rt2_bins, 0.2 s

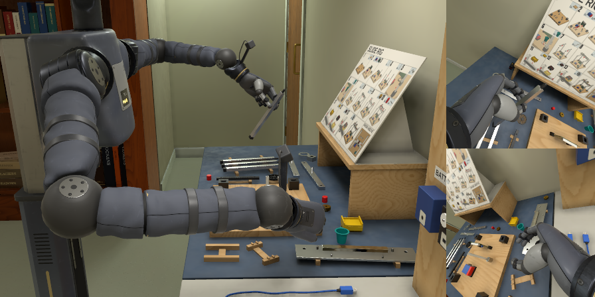R 519 -273 943, -16 87 -47, 97 4 -24, 36, tips 15 22 124, 24 72 125, 6 73 125, -10 40 66, -21 39 60. L 538 280 1061, 28 -71 -64, -78 -56 28, 6, tips 15 -38 123, 22 -59 125, 9 -59 124, -10 -43 56, -22 -42 51. Base. Camera 362 -1112 1362, 1 95 -30, 100 -2 -2

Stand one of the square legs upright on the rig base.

0 128 128 128 128 128 128 160 128 128 128 128 128 128 128 128 128 128 128 128 128 128 128 132 110 133 116 111 113 255 128 128 128 128 128 128 128 127 129 128 128 128 128 128 128 128 128 128
